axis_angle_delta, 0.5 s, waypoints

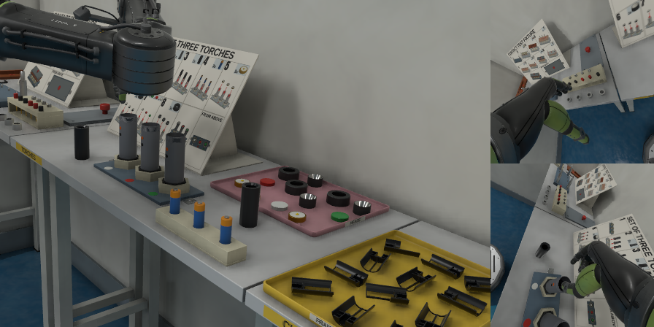R 400 -251 166, -2 -1 -100, 67 74 -2, 27, tips 14 18 124, 15 76 126, 6 43 73, -10 40 65, -21 39 58. L 390 216 182, 0 -1 -100, -100 0 0, 96, tips 15 12 123, 21 -106 124, 4 -106 125, -13 -107 122, -28 -104 102. Base. Camera -569 -1053 422, 85 43 -31, 47 -88 7

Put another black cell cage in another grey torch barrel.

right position: -0.9 10.2 -6.1; rotation: 0.09 -0.09 0.99 12.1; gripper: 2.7; thumb: 0.0 0.0 0.0; index: 0.0 0.0 0.0; middle: 0.0 0.0 0.1; ring: 0.0 0.0 0.1; little: 0.0 0.0 0.1
left position: 0.1 0.0 0.0
